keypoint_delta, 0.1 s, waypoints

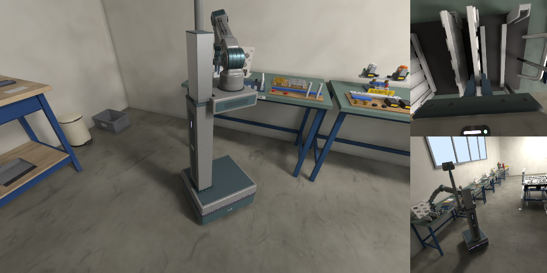R 111 475 1716, 0 100 0, 92 0 -39, 12. Base. Camera 569, 0 57 82, 100 0 0

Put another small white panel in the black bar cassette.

R501508500511500494489500503 B500500500
